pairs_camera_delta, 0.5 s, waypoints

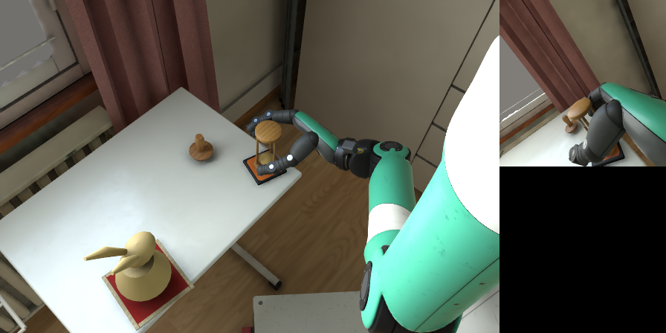R 23 -39 972, -90 34 28, -17 -86 49, 82, tips 22 6 153, 30 109 155, 6 108 154. Camera 1525, 0 -56 -83

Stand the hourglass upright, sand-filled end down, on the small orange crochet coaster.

position x=+19 y=-24 z=-25 grip=+1 thumb thumb_x=+0 thumb_y=+0 thumb_z=+0 index index_x=+0 index_y=+0 index_z=+0 middle middle_x=+0 middle_y=+1 middle_z=+0
